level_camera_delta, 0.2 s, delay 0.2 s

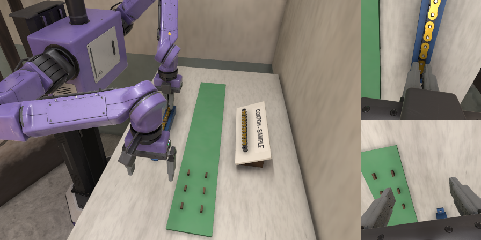R -75 509 435, 0 100 0, -98 0 18, 94. L -45 575 820, 0 100 0, -98 0 18, 9. Base. Camera 643, 0 62 78, 100 0 0

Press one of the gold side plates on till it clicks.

R500500500 L500510499500500499501 B500500500
